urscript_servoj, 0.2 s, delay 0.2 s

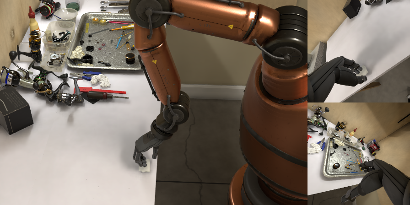R joints -44 69 -32 84 -35 11 63, 590 65 223, 0 0 -100, 100 0 0, 81, tips 13 -10 103, 18 89 104, 3 90 105, -11 90 102. L joints 34 58 -22 129 -1 -45 15, 255 398 32, -8 -18 -98, -57 -80 20, 18, tips 14 -31 105, 17 -61 106, 3 -61 105, -11 -61 102. Torso joints 216. Camera -431 1002 1038, 56 -50 -66, -67 -74 0
servoj([-0.7667, 1.1986, -0.5562, 1.4630, -0.6059, 0.1873, 1.1065]) # right
rq_move(0) # right
set_thumb([0.013, -0.010, 0.103]) # right
set_index([0.018, 0.089, 0.104]) # right
set_middle([0.003, 0.090, 0.105]) # right
set_ring([-0.011, 0.090, 0.102]) # right
servoj([0.5859, 1.0180, -0.3918, 2.2583, -0.0198, -0.7933, 0.2594]) # left
rq_move(199) # left
set_thumb([0.014, -0.031, 0.105]) # left
set_index([0.017, -0.061, 0.106]) # left
set_middle([0.003, -0.061, 0.105]) # left
set_ring([-0.011, -0.061, 0.102]) # left
set_torso([0.216])

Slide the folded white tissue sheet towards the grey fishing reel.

servoj([0.5971, 1.0194, -0.3868, 2.2570, -0.0330, -0.7917, 0.2638]) # left
rq_move(198) # left
set_index([0.017, -0.062, 0.105]) # left
